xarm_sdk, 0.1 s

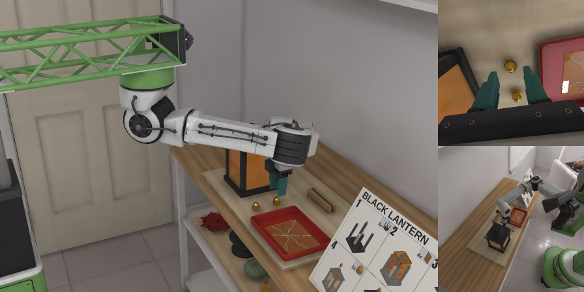R 775 37 77, 0 0 -100, -6 -100 0, 42. Base. Camera -63 -1166 949, 41 80 -44, 89 -46 -1
arm.set_servo_cartesian([774.9, 37.1, 76.6, 179.9, -0.2, -3.5])
arm.set_gripper_position(379)
base.move(0.0, 0.0, 0.0)

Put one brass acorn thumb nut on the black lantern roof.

arm.set_servo_cartesian([774.2, 37.7, 67.2, 179.9, -0.3, -3.5])
arm.set_gripper_position(325)
